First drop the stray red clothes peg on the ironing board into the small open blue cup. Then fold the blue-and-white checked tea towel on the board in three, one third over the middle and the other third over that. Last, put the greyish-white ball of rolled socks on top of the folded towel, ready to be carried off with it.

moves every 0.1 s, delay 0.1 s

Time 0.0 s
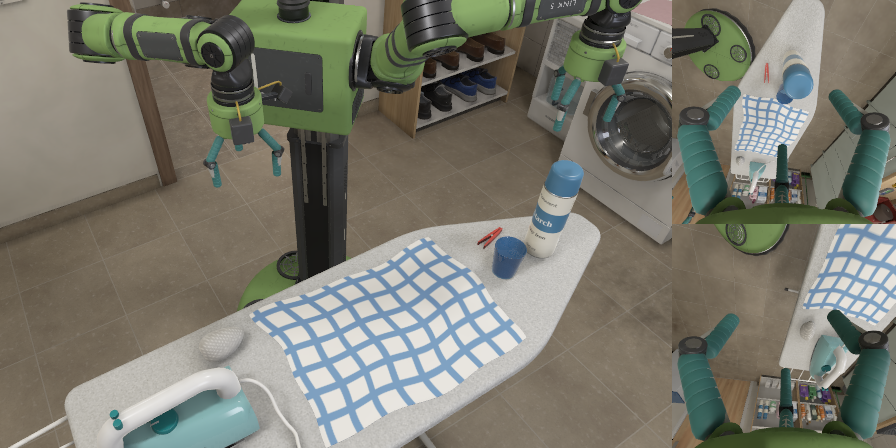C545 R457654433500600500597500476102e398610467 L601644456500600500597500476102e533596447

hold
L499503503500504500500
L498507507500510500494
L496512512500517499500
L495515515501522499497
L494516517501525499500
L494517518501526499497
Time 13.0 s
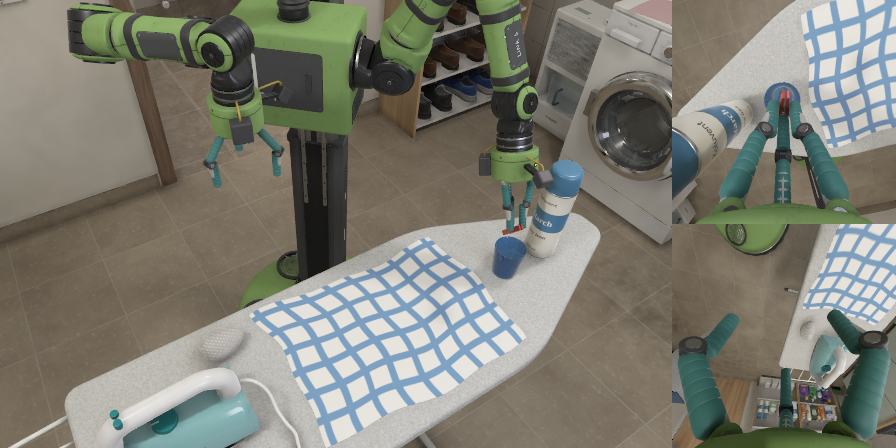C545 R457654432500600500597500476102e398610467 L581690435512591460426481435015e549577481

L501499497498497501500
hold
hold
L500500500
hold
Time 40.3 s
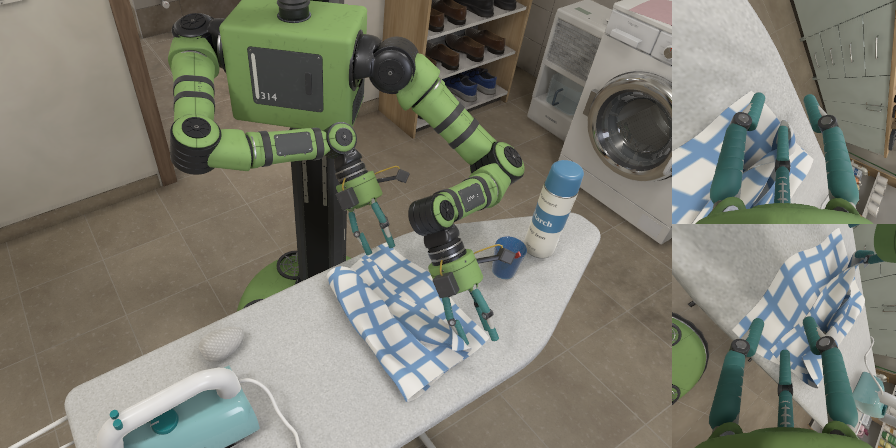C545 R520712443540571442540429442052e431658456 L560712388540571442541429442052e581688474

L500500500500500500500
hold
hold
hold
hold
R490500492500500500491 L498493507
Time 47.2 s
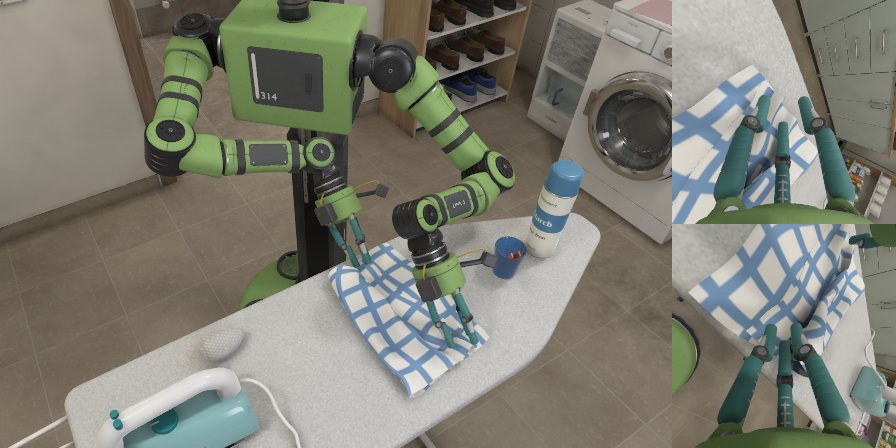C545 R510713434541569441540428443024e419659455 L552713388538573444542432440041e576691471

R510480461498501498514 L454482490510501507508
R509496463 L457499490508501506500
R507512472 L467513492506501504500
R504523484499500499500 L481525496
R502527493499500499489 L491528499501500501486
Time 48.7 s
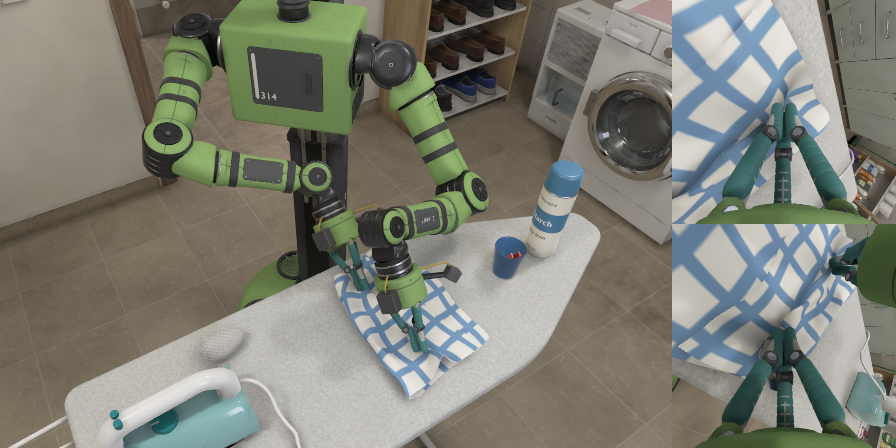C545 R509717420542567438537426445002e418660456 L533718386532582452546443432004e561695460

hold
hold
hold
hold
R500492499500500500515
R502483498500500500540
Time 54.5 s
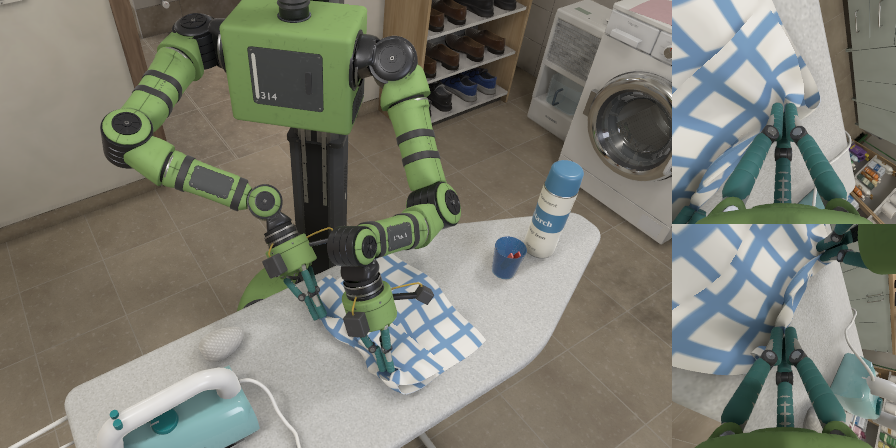C545 R488716403544564437536423447005e399657458 L517715375527587460549452428004e544692447

hold
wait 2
R498500499501501501500 L496494496
R497497499 L492487492
R496495498 L484484487
R496494498 L478485483
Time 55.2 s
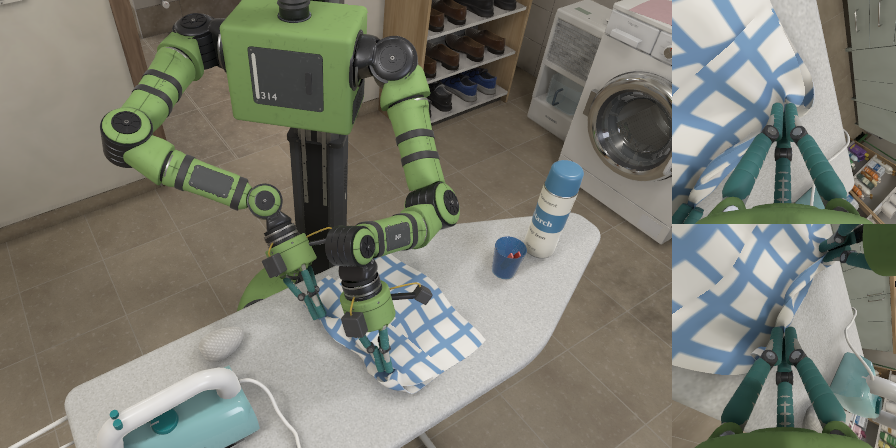C545 R487715403543564437536423447004e399656458 L516714374527588460549452428004e543691446

R497495498 L474492481
L472499480
R499499499 L475506482
L479510484
L486509489
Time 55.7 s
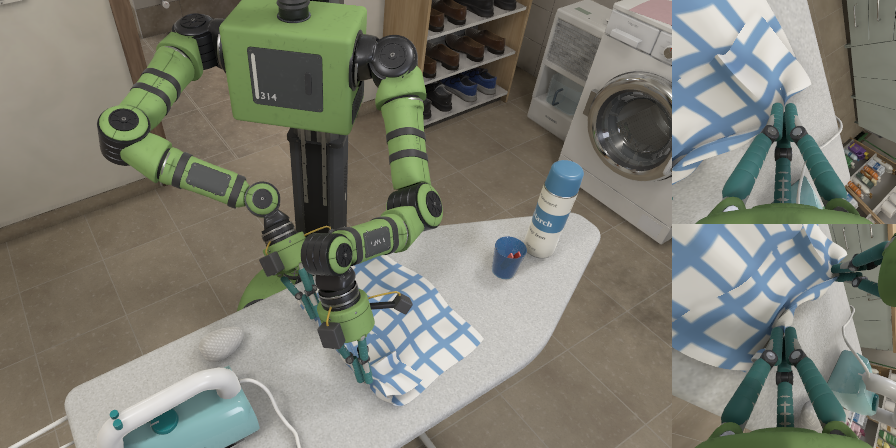C545 R486714402543565437536424446004e399655458 L507712367527588460549452428004e534686441

hold
hold
R500500500500501501500
hold
hold
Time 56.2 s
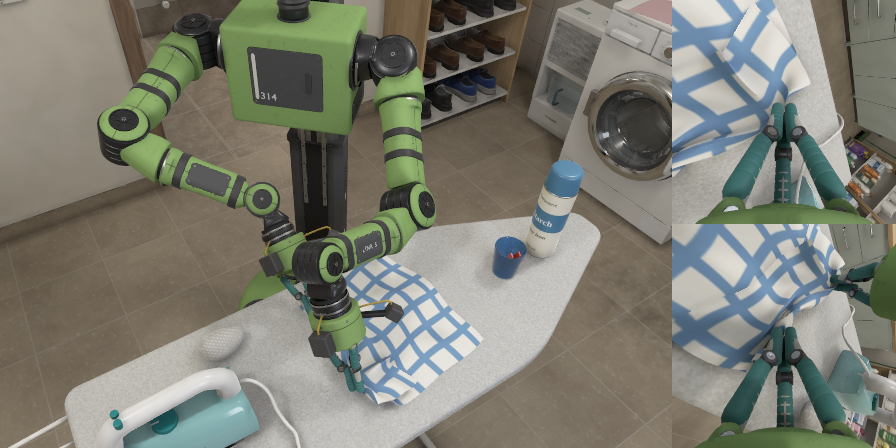C545 R486714402542565437536424446004e399655458 L504714365527588460549452428004e530685440

R500500500500500500500
Re501495499
hold
hold
L501499501
hold
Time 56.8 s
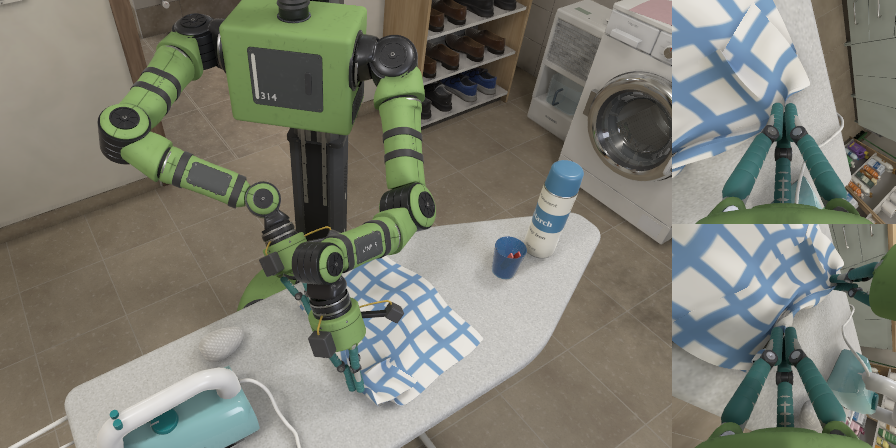C545 R486714402542565436536424446004e399654458 L504714365527588460549452428004e530685440

hold
L500500500
hold
hold
hold
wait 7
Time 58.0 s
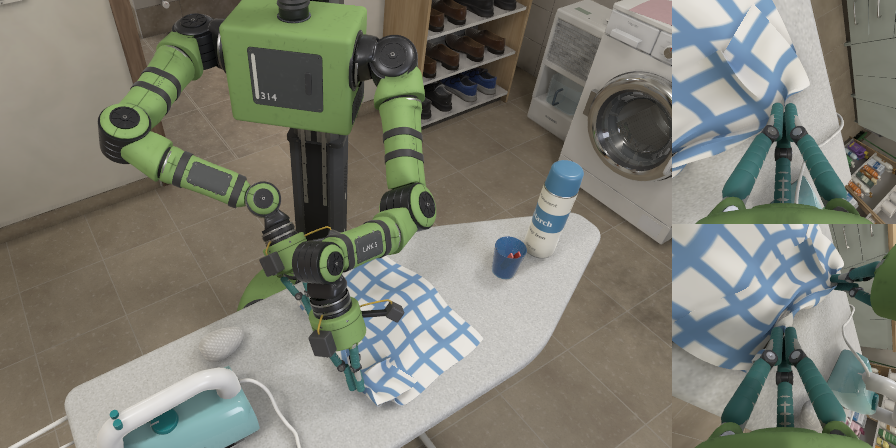C545 R486714402542565436536424446004e399653458 L504714365527588460549452428004e530685440

hold
hold
hold
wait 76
R500500500500500500516 L500500500500500500516
hold
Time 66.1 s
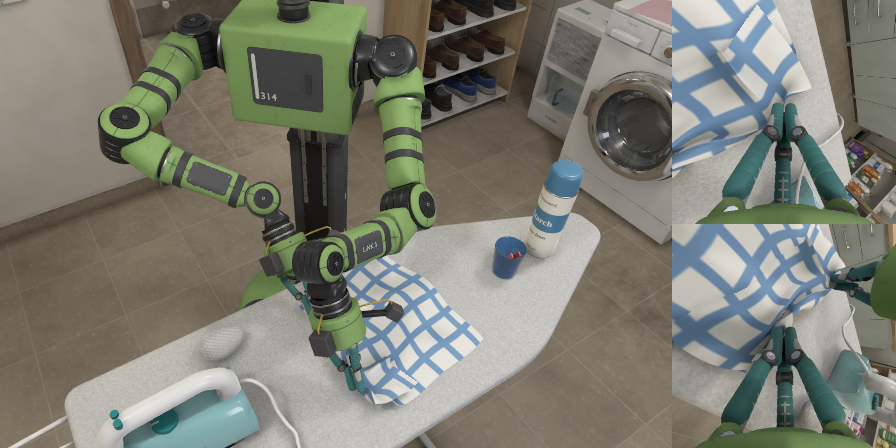C545 R486714402542565436536424446004e399653458 L504714365527588460549452428004e530685440

R500500500500499500533 L500500500500500500529
R501499499 L501500498
R502498497 L501500495
R495499492 L495501490
R487499489 L487501487
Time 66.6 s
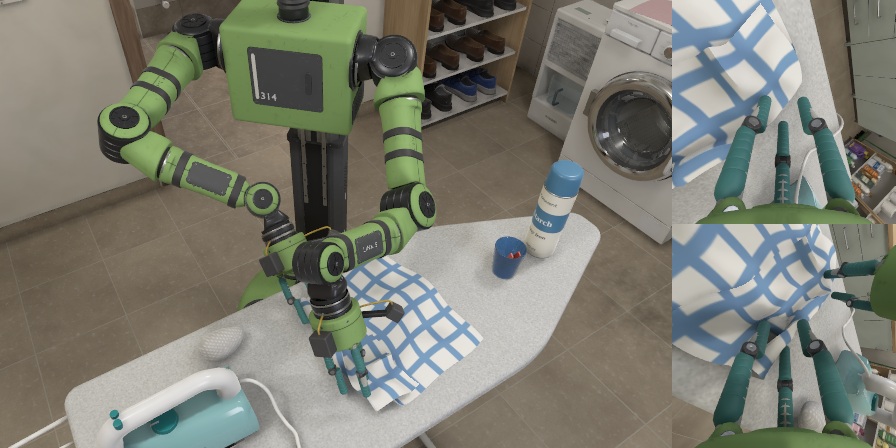C545 R486714402543565437536424446037e399653458 L504714365527588460549452428036e530685440

R480495494 L482493491
R477487504 L482482499
R478476516 L483467508
R481466524 L487457515
R486461524 L490453516
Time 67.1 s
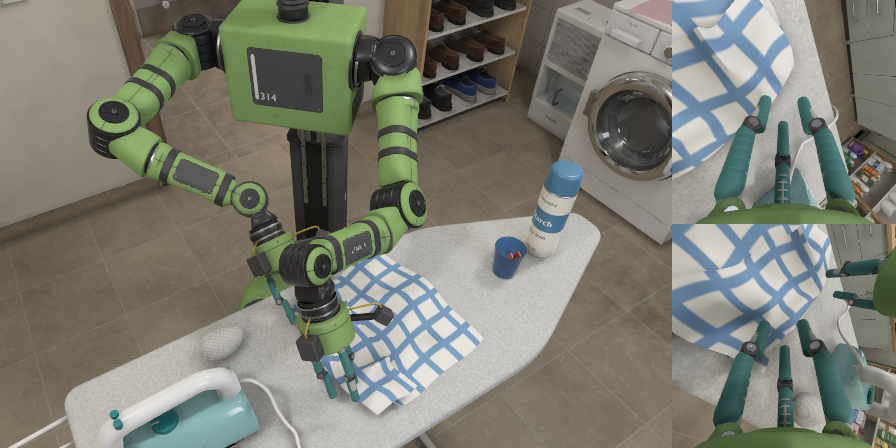C545 R480711401543565437536424446037e394650460 L499710363527588460549452428036e525682438

R490462520 L494456514
R494472513500500500500 L497468509
hold
hold
hold
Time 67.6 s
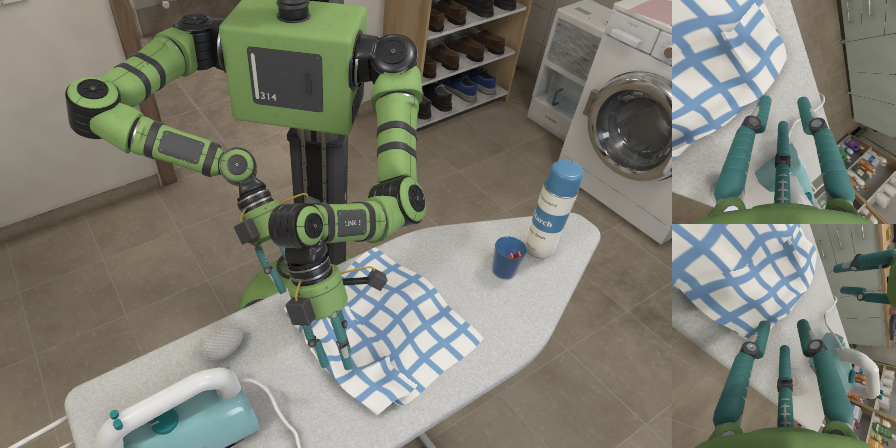C545 R476698408543564437536424447037e387642463 L496695367527587460549452428036e524677436

hold
hold
R510501510 L514501506498498498503
R522502520501499501505e516500492 L530503511497496497505e536503503
R537504533502498501500e528502487 L549506518495493495500e561498505
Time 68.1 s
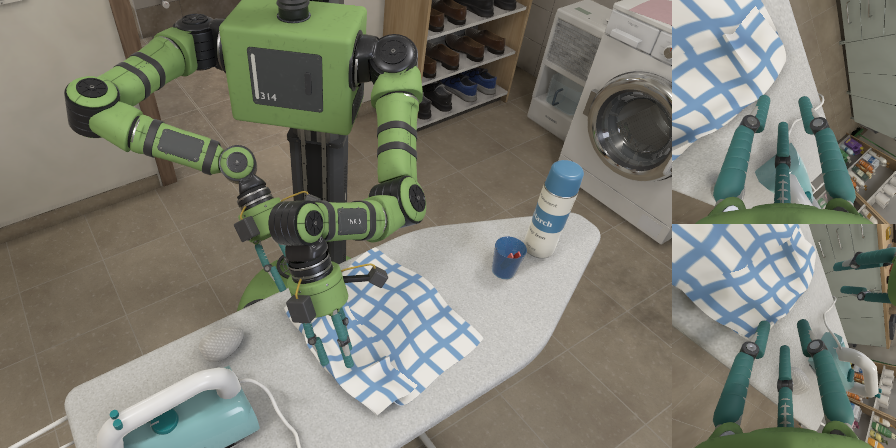C545 R477698409543565437536424447037e387642463 L498695368528587459550451428041e524677436

R547504541503498502507 L562507524494491495503e576490507
R553505547503498502500 L569509528494489494500e578489513
R554505550503498502503 L571510530494489494500e574491520
R554505551503498502500 L570510530494489494500e567493525
R553507550503498502503 L570510529494489493505
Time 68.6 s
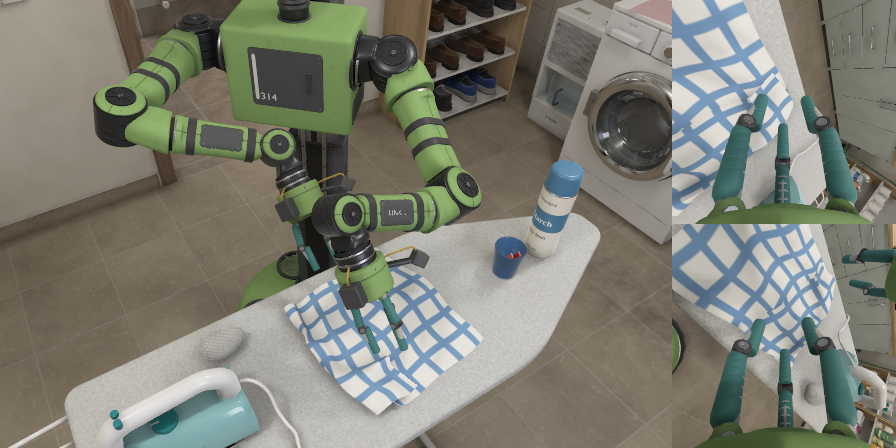C545 R495700425543568440539426445049e400643457 L520698377539581456553441439044e549676439

R552515545503498502500 L571509529494489493500
R548523538502498502500 L571510529494489493500
R537530524 L568516525494489494500
R524532512501499501500 L561524521495490494500
R512525504 L546531512496493496500
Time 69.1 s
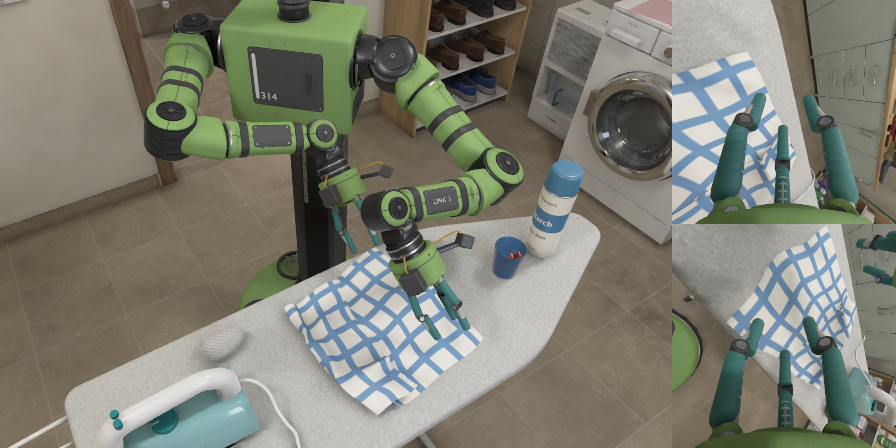C545 R513707439542571443543429444052e422649454 L547702387551573456556432452049e571675451

L530533505498496497503
L515525500
R500502500 L507516500
hold
hold
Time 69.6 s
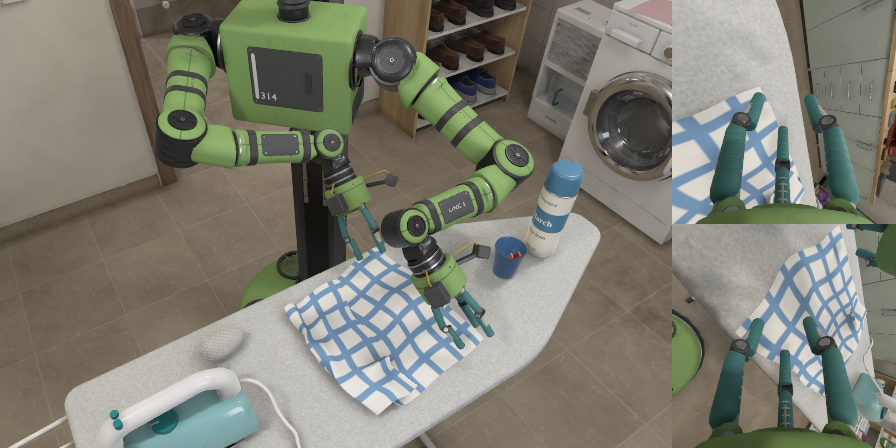C545 R515712440542571444543429443052e425653454 L557712389556571456556429457052e578675459

hold
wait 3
R500505501 L498504499
R500510501 L497509499
R500516501 L497515499
R500517501 L498517499
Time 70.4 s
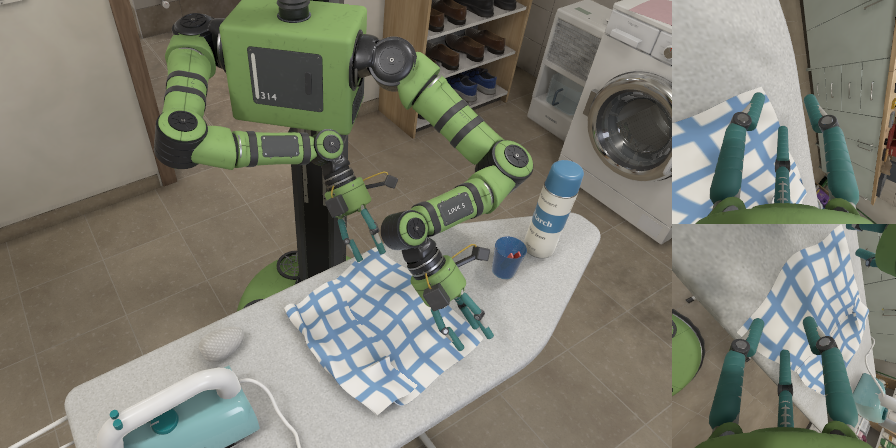C545 R515713440542571444543430443052e425654455 L557713389556571456556429457052e578676459

R500513500 L499513500
R499508501500500500492 L499508500500500500492
L498504501
R498505502500500500488 L497504502500500501485
R499505502 L498504503
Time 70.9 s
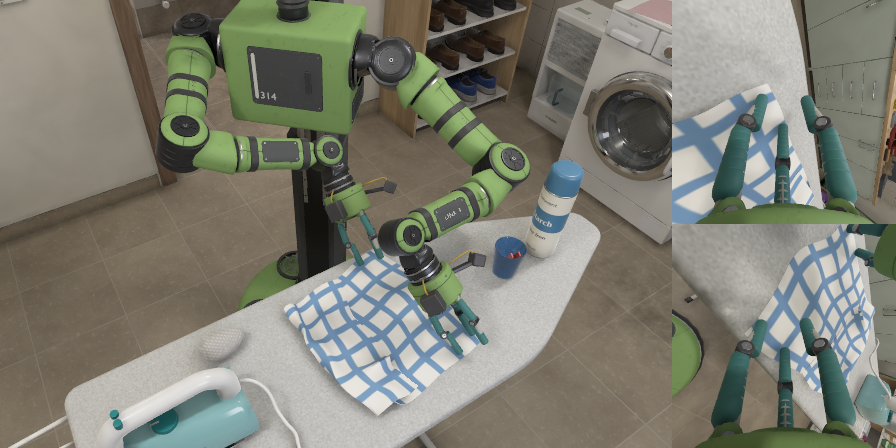C545 R514717440543571443543429444041e426657455 L556717389556570456556429457041e577678459

R499505503501500500492 L498503503500500500491
R499505503 L498504504
R500505503501500500492 L498503503501500500492
R500505503 L498504503
R500505503501500500491 L498503503501500500492
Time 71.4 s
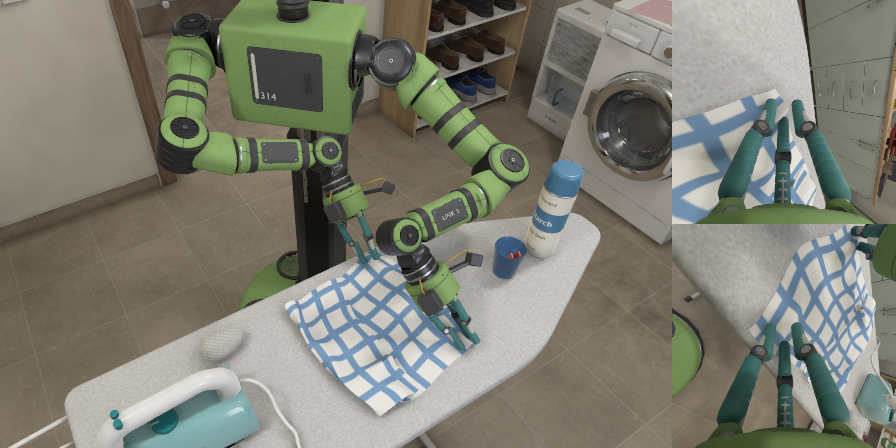C545 R514718441542570443543429444022e425657455 L555718390556571456556429457021e577678459

R499506503 L498504503
R499506502501499500486 L498504502500500500486
R498506502 L497504502
L497503502
hold
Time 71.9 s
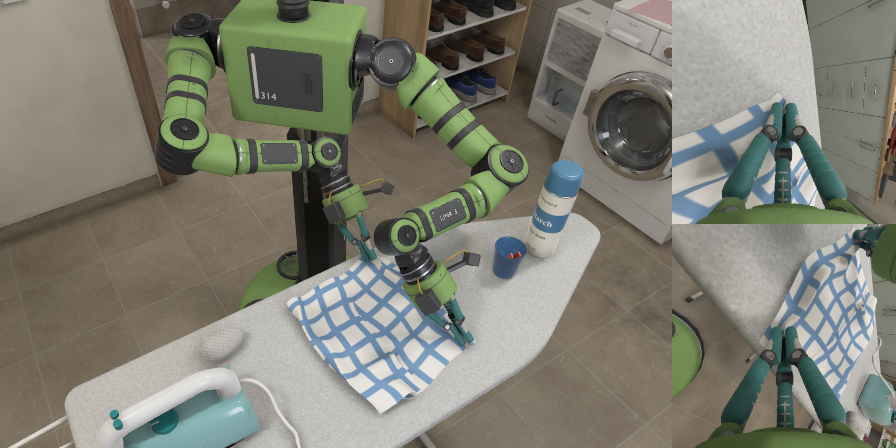C545 R514719441543570443543429444006e425658455 L554719391556571456556429457005e577679459

hold
hold
hold
R498500500504504497500 L498498499505504498500
R496494499507508493500 L496492498509508495500
R494488497511512489500 L494486496513512491500
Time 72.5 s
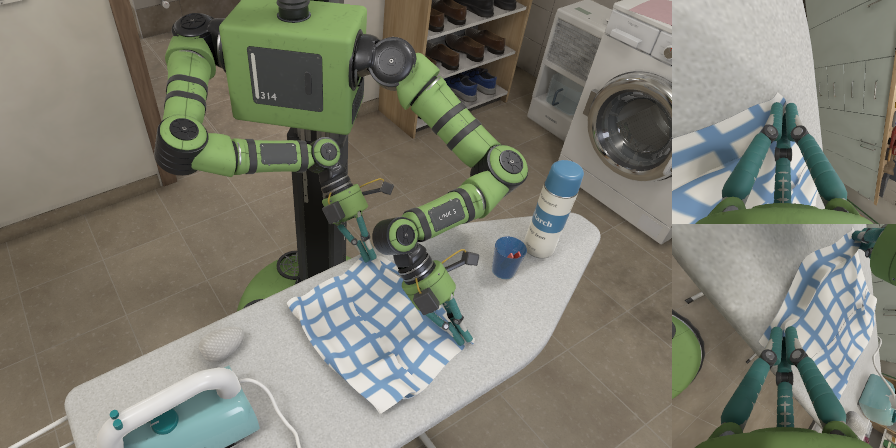C545 R514718441543570443541429443006e425658455 L553719391556571457555429455005e577679459

R492482495512514486500 L492480495514514489500
R492479494513515484500 L492478494516515487500
R492477494512516483500e478505502 L492477494516516487500
R493477494513517483500 L492477494517516487500
R493477493513517483500 L492477495517516487500
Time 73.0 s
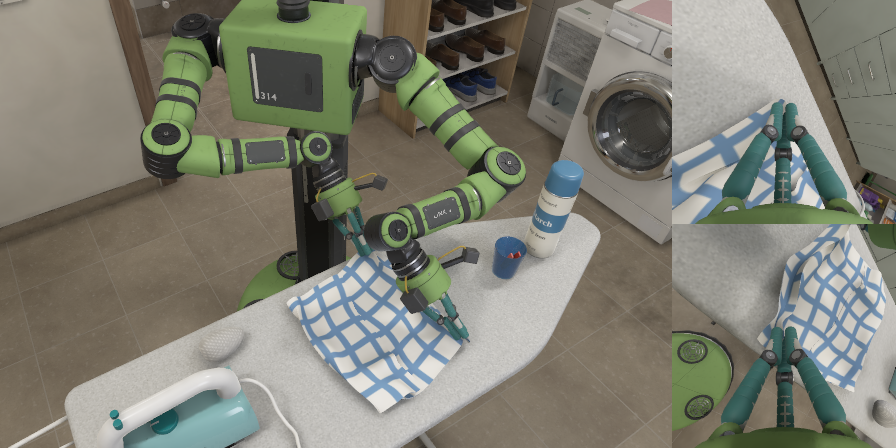C545 R511712440546570446516434427005e418661456 L551712389559570460534433434005e574676454

R493477493513517483500 L492477494517516487500e492480482
R492478493513516483500 L492477495516517487500e494471481
R492478494512516483500 L492477494516516487500e496464481
R492479494512516483500 L493478495517516487500e496461482
R492481493513517483500 L492481494517516487500e493465483
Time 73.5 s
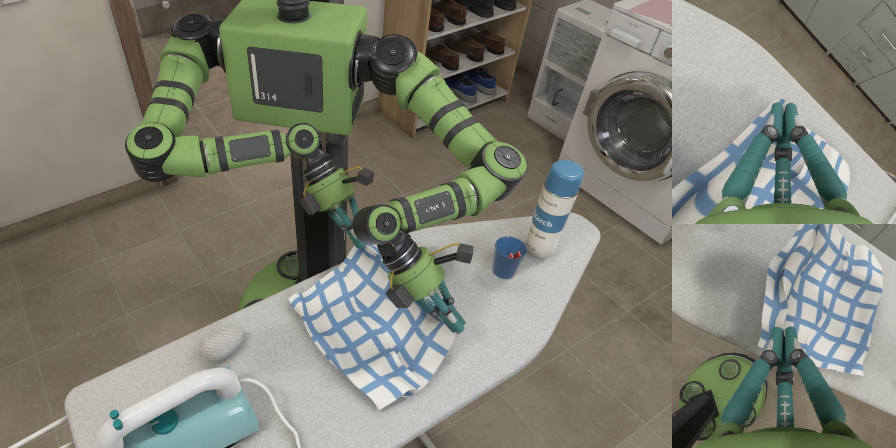C545 R508703437551568447485447417005e411664457 L547703387562568461507446416004e571669448

R492484493513517483500 L491484494517516487500e490471484
R492489492514517483500 L491489493517516487500e488479486
R492493493514516483500 L491493493518516488500e488484488
R492497493515515483500 L492496494519516488500e487488489
R493499494515515484500 L492499494519515489500e487490490
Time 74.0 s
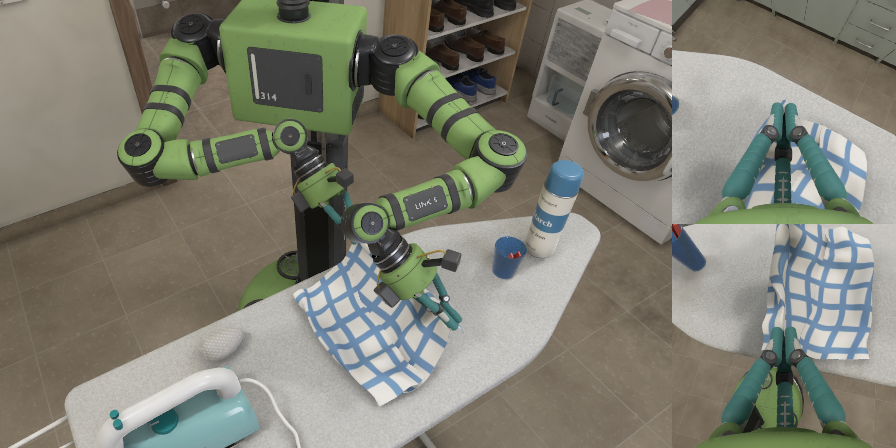C545 R505698434554566448457468415004e405669460 L544698385566566463481467407004e567658442

R493502494515515484500 L492501495519515489500e487488490
R493504494516515484500 L492503495519515489500e484483488
R493506494516515484500 L492505495520515489500e485478489
R493507494516515484500 L492506494520515489500e482477488
R493508494516515484500 L492507494520515489500e480476488
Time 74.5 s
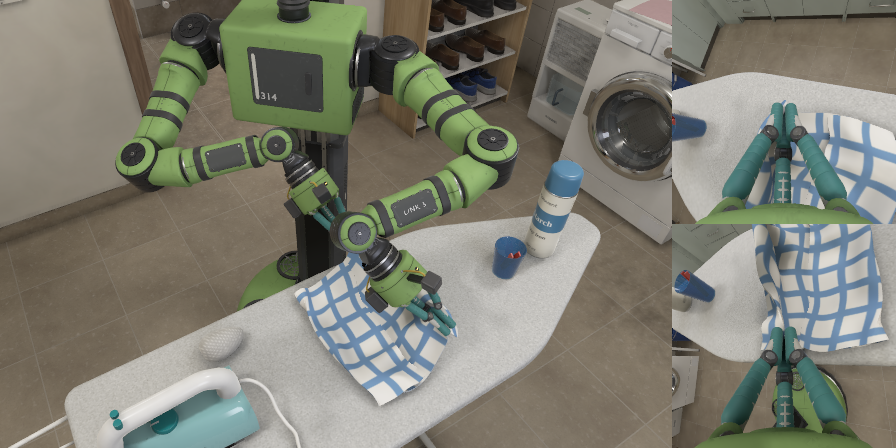C545 R502699432558564450437496422004e401677464 L541699383569564466459496409004e562653438

R493508493516515484500 L492508494519515489500e478481488
R492508493516515484500 L492508494519514489500
R492508494516514484500 L492508494519514489500
R492509494516514484500 L491509494520514489500
R492510493516514485500 L491510494520515489500
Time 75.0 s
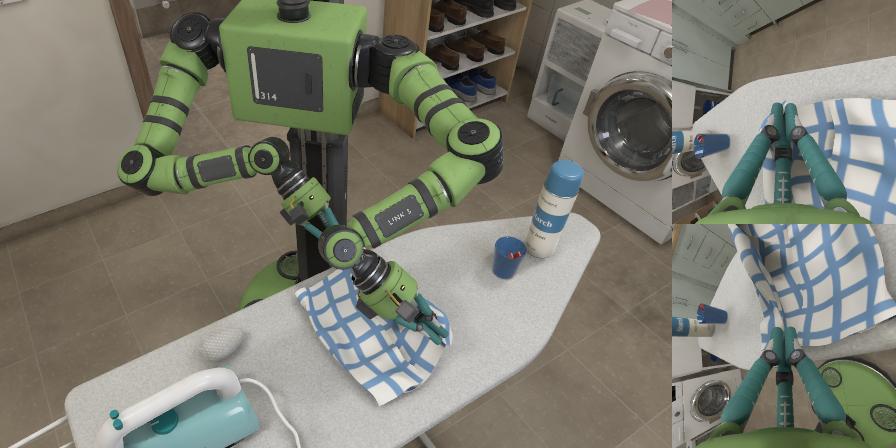C545 R499702430562562452426526438004e398685470 L538702381572562470445525420004e554646434

R491512492517514485500 L489512493520515490500
R489515491517514485500 L488514492521515490500
R487517490518514485500 L487516490521514490500
R487517490518514485500 L487517490521514490500
R486516489518514485500 L486516490521513491500
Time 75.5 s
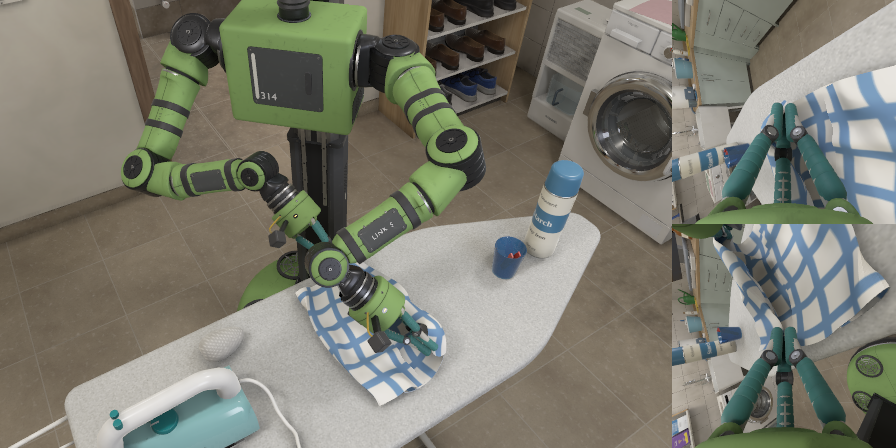C545 R496707427566560454425552460004e396693477 L534707378575560472437552442004e546648431

R486515488517513486500 L485514489520513491500
R484513487514511489500 L484513488517511493500
R481511486511508492500 L481511486512508494500
R478509483e485496504 L478509483507505497500
R476507482 L477507483
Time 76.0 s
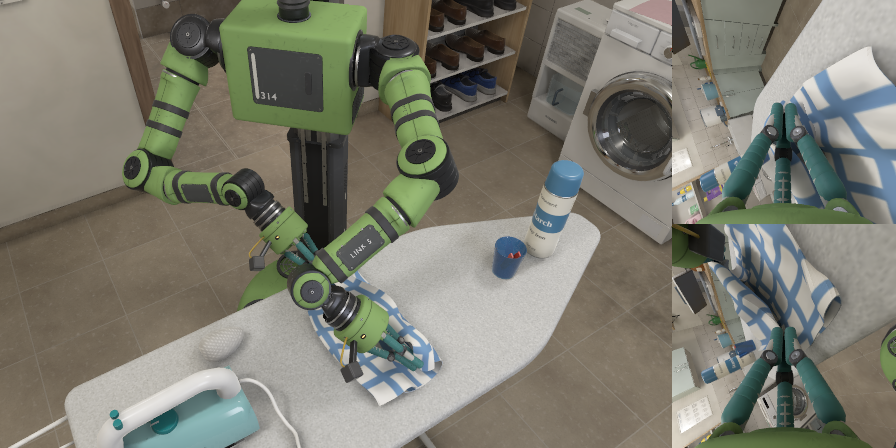C545 R490712422568558455430569483004e394697483 L528712373578558475437569465004e534651429

R482504486 L481504486
R489502491
hold
R499500499
hold
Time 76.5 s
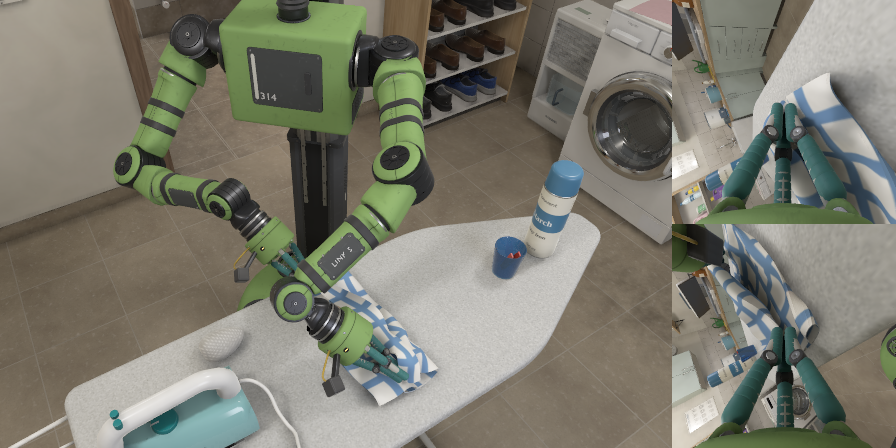C545 R484714418568558456431571485004e390695483 L522713369578558475437570467004e525654429

hold
R499499500505504497500 L499499499506505498500
R498498500510508494500 L499498498512509497500
R498497500515512492500 L499497498517513496500
R498497500516514492500 L499497498520515496500
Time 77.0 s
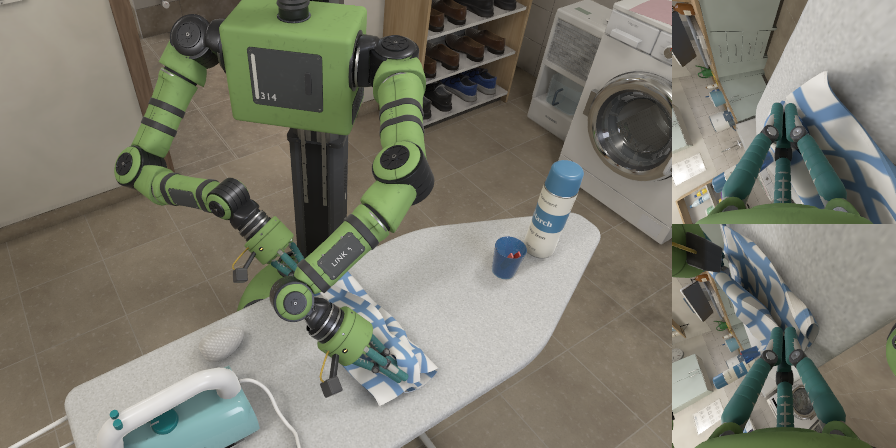C545 R484713418568558456433573492004e390696483 L522713369577558474437573475004e524654429

R498497499517514492500 L499497498520516495500
R498497499517514492500 L500497497521516495500
R498497499517514492500 L500497497520516495500
R497498500517515491500 L500497497521516496500
R497498500517515492500 L499497497520516496500
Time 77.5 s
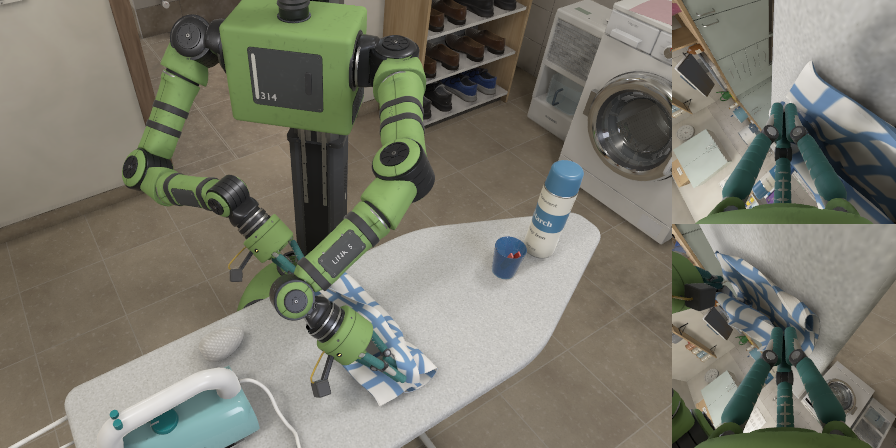C545 R483712417567560456442579520004e393698484 L521712368576560475440580508004e524652429

R497497500517515492500 L500496497521516496500
R497497500518514492500 L500497497520516495500e498492500
R497497500518514492500 L500496497520516495500
R497498500518514491500 L500496497520516495500
R496498501517514492500 L501496497520515496500
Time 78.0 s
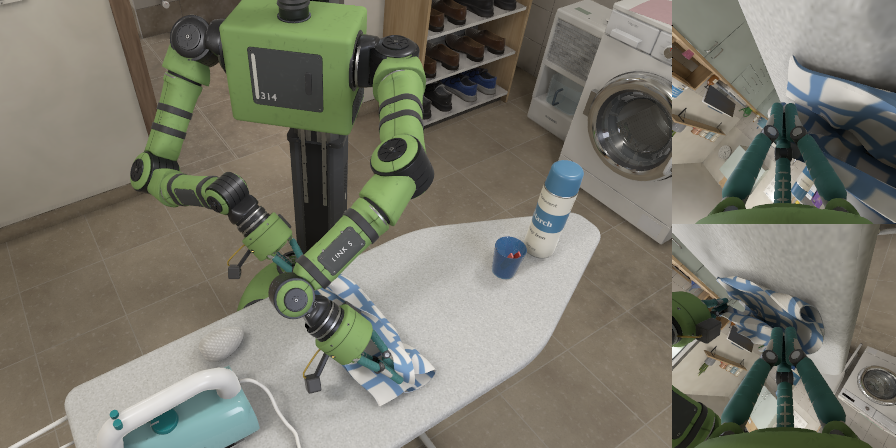C545 R483711417566562457458578547004e396700485 L520711368574562475450576540004e524650428

L502497497515512497500
R497500502508506497500
R498501502
L503499497
hold
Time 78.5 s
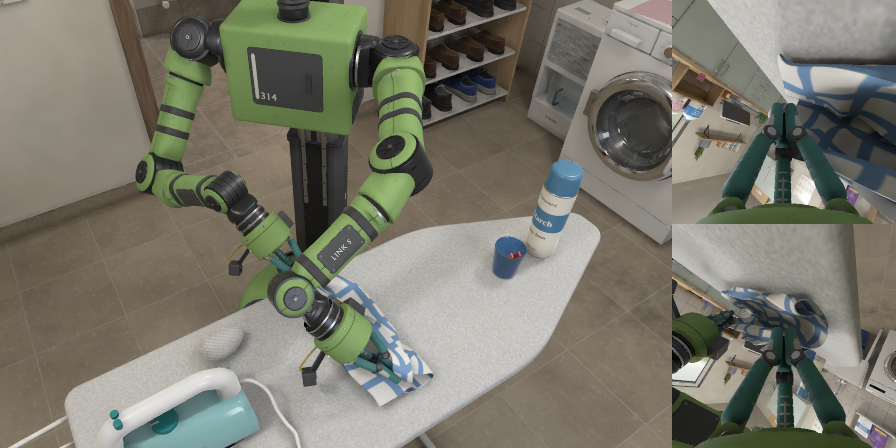C545 R482710416566562457469574560004e399702485 L520710368574563476458570557004e523649428

hold
hold
R500500500500500500500 L500500500500500500500
hold
hold
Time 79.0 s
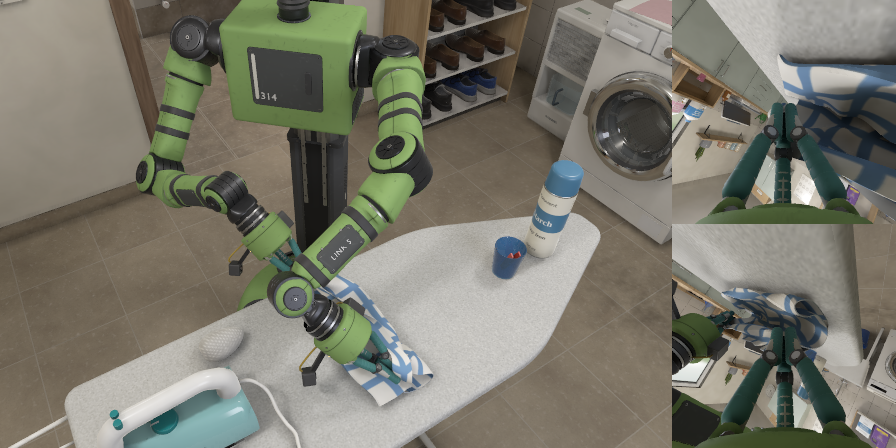C545 R483710416566562457470573561004e399702485 L520710368574563476458570558004e523649428

hold
hold
hold
hold
hold
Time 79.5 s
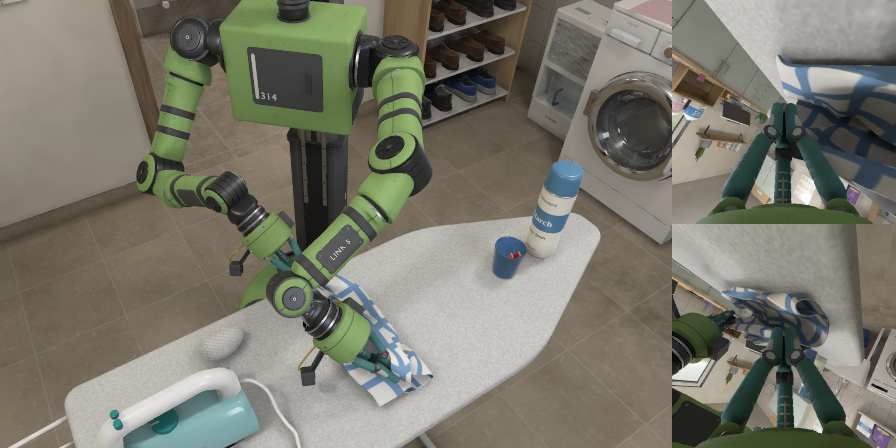C545 R483710416566562457470574561004e399702485 L519710368574563476458570558004e523649428

hold
hold
hold
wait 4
R497501502500499501500 L504499497
R496502503500499502500 L507498496
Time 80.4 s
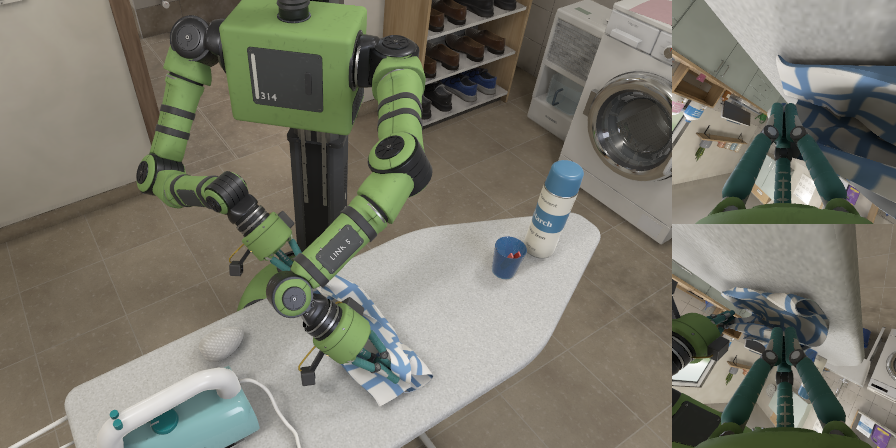C545 R483710416566562457470574561004e399702485 L519710368574563476458570558004e523649428

R495502503
hold
L505499497499501500500
hold
hold
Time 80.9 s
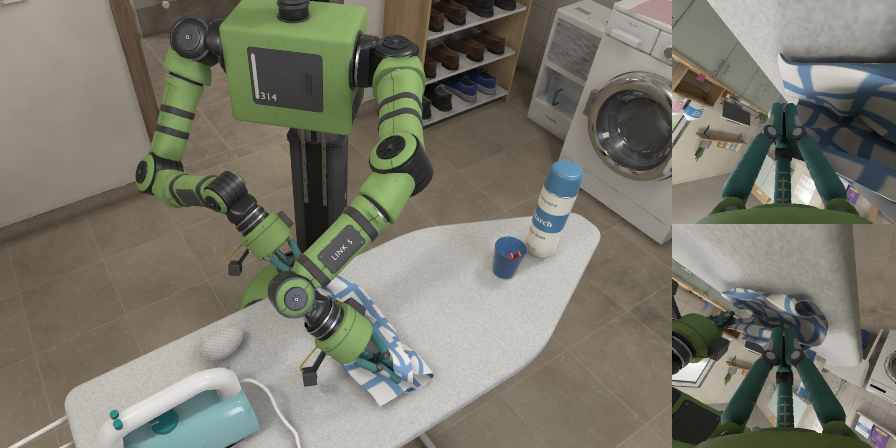C545 R482710416566562457470574560004e399702486 L520710368574563476458570558004e523649428

hold
hold
hold
L504498497
hold
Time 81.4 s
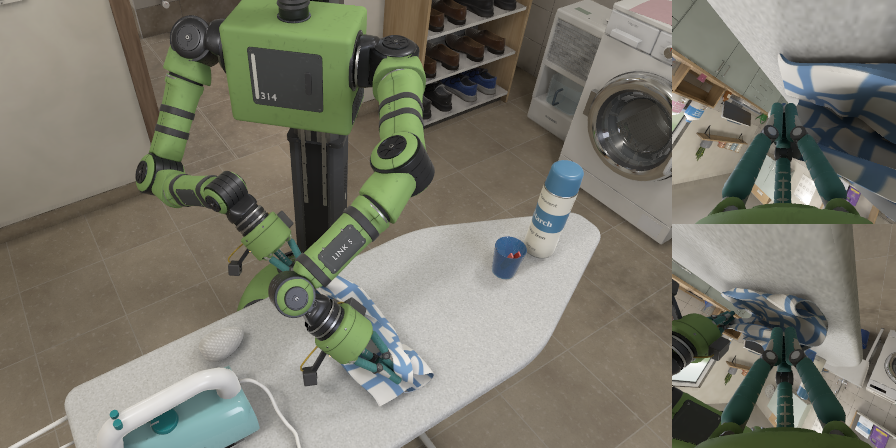C545 R482710416566562457469574561004e399702486 L520710368574563476458570558004e524649428

hold
hold
hold
hold
hold
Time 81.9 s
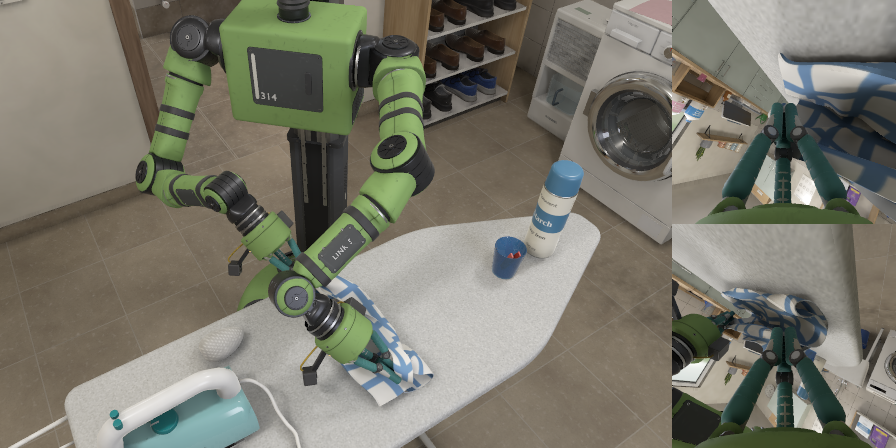C545 R482710416566562457469574560004e399702486 L520710368574563476458570558004e524649428

hold
L504499497
hold
hold
hold
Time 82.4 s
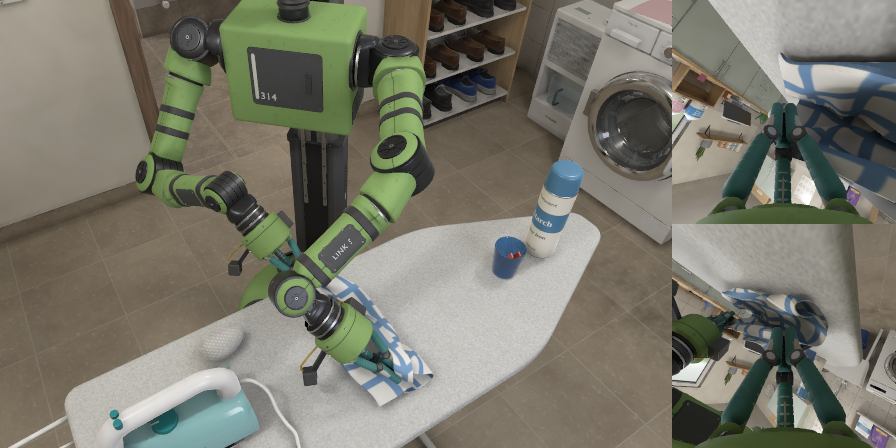C545 R482710416566562457469574561004e399702486 L520710368574563476458570558004e524649428

hold
hold
hold
hold
hold
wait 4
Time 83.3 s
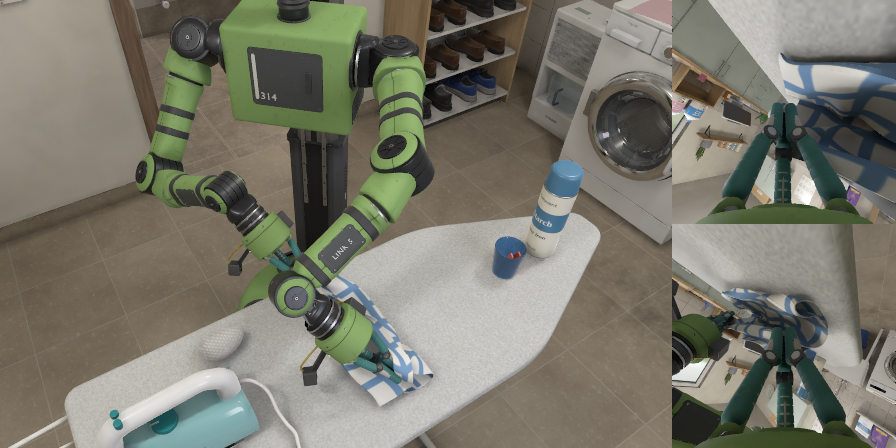C545 R482710416566562457469574561004e399702486 L520710368574563476458570558004e523649428

hold
hold
hold
hold
L504499497
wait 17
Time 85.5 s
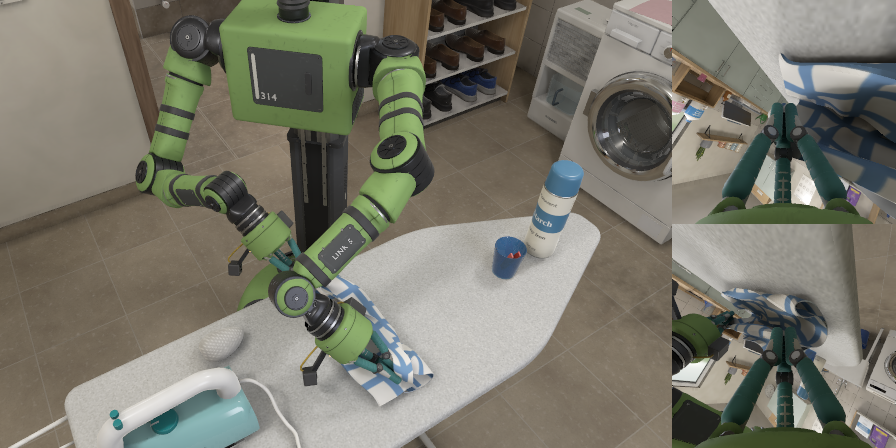C545 R482710416566562457469574561004e399702486 L520710367574563476458570558004e523649428

hold
hold
hold
hold
hold
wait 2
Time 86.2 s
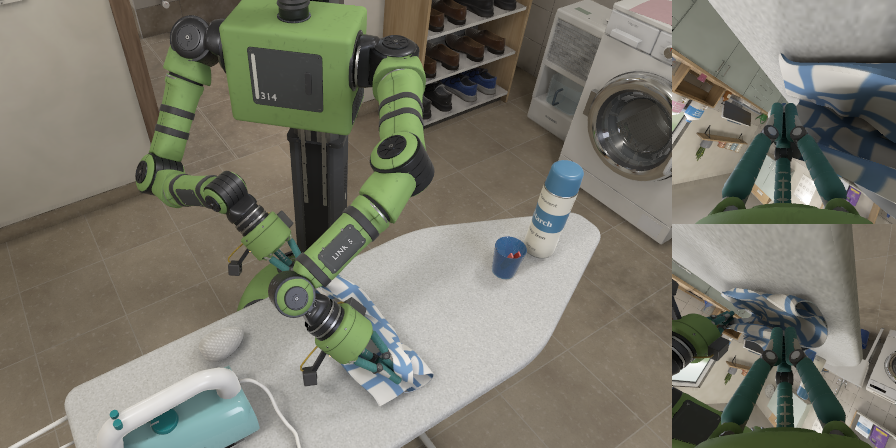C545 R482710416566562457469574560004e399702486 L520710367574563476458570558004e523649428

hold
hold
hold
hold
hold
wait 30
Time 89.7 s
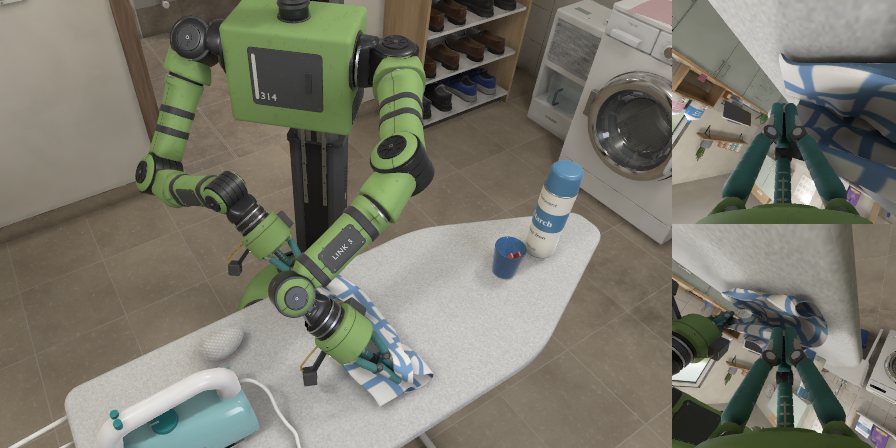C545 R482710416566562457469574560004e399702486 L520710367574563476458570558004e523649428

R495506499 L501503496
R493511496 L497508495
R491516493 L494512494
R491517492 L492513494
R492513494 L495510496
hold
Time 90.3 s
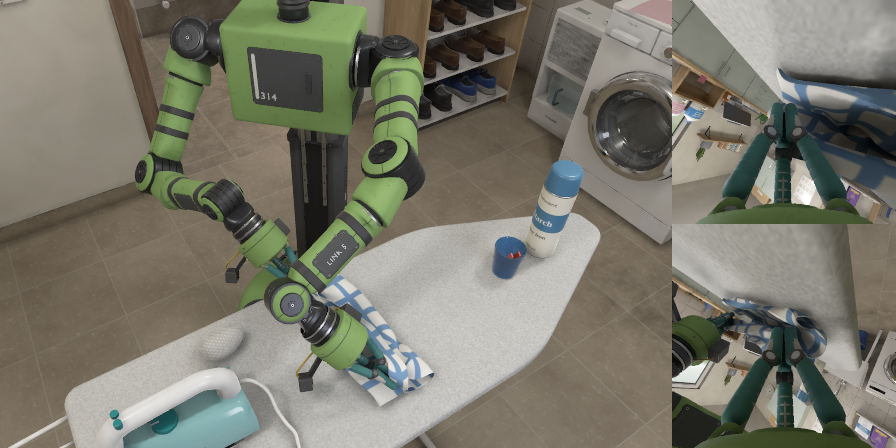C545 R480714414566563458469573561004e398702486 L518714366574563476458570558004e520652429

hold
hold
hold
hold
hold
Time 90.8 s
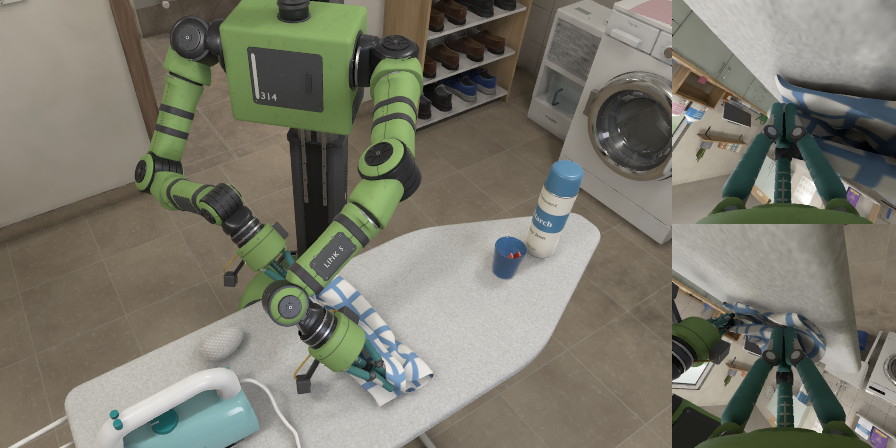C545 R480715414565563458469573561004e398702486 L517714366573563476459570558004e518653429

hold
hold
hold
hold
hold
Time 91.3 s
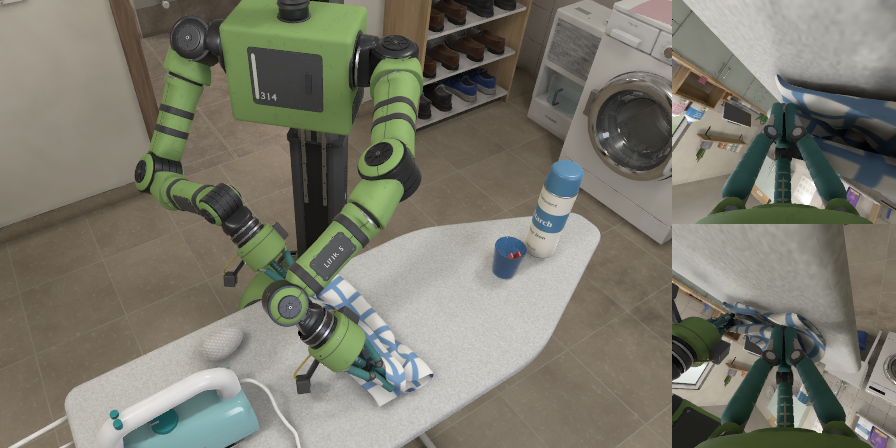C545 R480715414565563458469573561004e398702487 L517714366573563476459570558004e518653429

hold
hold
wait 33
R500500500500500500500 L500500500
hold
hold
